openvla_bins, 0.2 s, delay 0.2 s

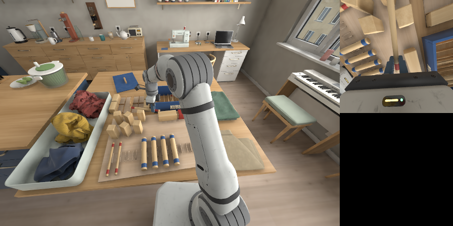R -107 -24 780, -3 74 67, 14 -66 74, 13. Base. Head 3 46. Camera 1542, 0 -70 -72

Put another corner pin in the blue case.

148 110 145 125 165 164 0 128 128 128 128 128
